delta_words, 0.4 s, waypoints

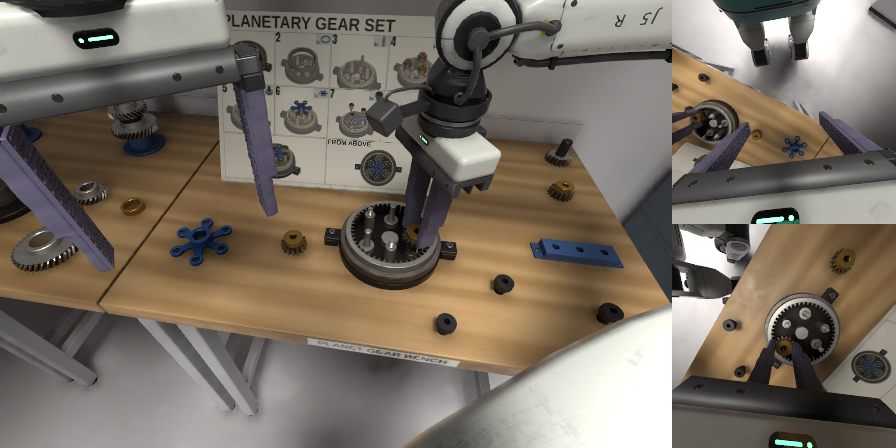R 119 340 316, 0 100 0, -33 0 94, 30. L -127 202 195, 0 100 0, -89 0 -45, 128. Base. Head -27 46. Camera 1264, 0 72 69, 100 0 0

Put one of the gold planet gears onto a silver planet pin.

R down 16 tipaway 0 close 30 L right 0
